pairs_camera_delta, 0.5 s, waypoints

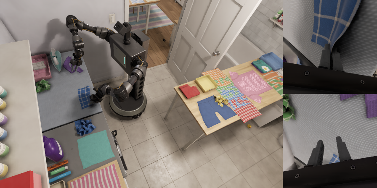R -691 -246 1641, -43 78 46, 52 -20 83, 30. L -492 98 1547, -69 59 42, 63 20 76, 2. Base. Camera 2238, 9 -56 -83

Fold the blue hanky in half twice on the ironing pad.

R: position x=+0 y=+0 z=+0 | L: position x=+0 y=-18 z=-12 rotation rx=-15.7 ry=+3.5 rz=+9.9 grip=+1 | base forward=+0 left=+0 turn_left=+0.0
